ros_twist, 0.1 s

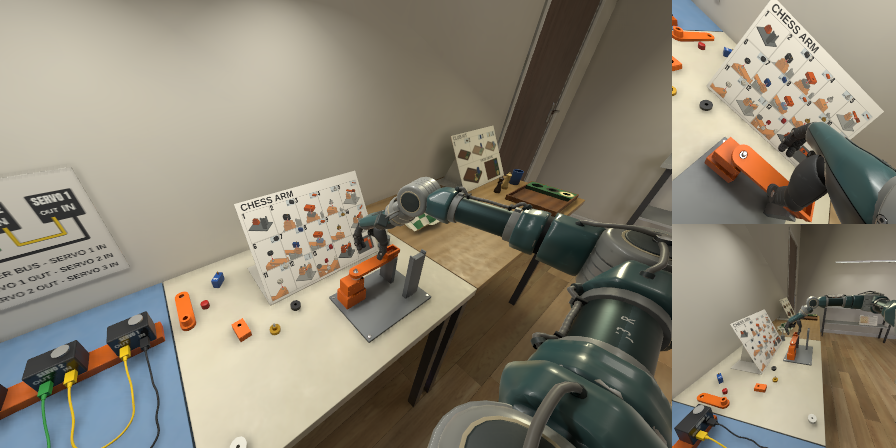R 442 -514 933, 0 0 -100, 100 -1 0, 49, tips 15 15 124, 23 79 126, 6 79 125, -10 41 66, -22 39 59. Base. Head -44 33. Camera 115 -68 1370, 60 -58 -54, -70 -72 0

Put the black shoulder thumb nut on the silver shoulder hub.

twist: {linear: {x: 0.087, y: 0.184, z: -0.040}, angular: {x: 0.00, y: -0.01, z: 1.41}}
gripper: {position: 0.049}
thumb: {thumb_x: 0.000, thumb_y: 0.000, thumb_z: 0.000}
index: {index_x: 0.000, index_y: 0.000, index_z: 0.000}
middle: {middle_x: 0.000, middle_y: 0.000, middle_z: 0.000}
ring: {ring_x: 0.000, ring_y: 0.000, ring_z: 0.000}
little: {little_x: 0.000, little_y: 0.000, little_z: 0.000}
cmd_vel: {linear: {x: 0.000, y: 0.000}, angular: {z: 0.00}}
head: {pan: 0.00, tilt: 0.00}
